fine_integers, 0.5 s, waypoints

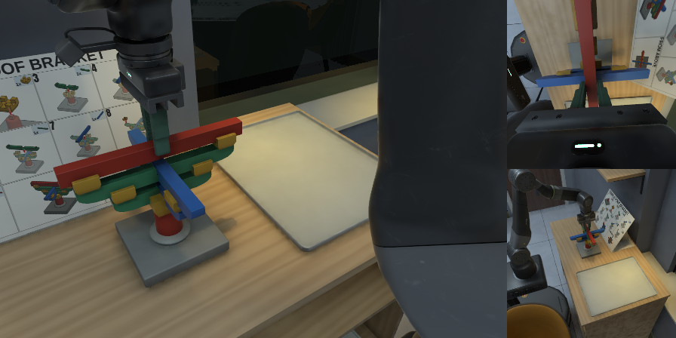R 518 73 205, 0 1 -100, 100 1 0, 19. Base. Camera 49 217 488, 68 -46 -57, -55 -84 2
51785,7251,20523,-22088,-22288,-101,1915,0,0,0

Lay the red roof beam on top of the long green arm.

51746,7217,20139,-22088,-22288,-94,2915,4,-16,-1
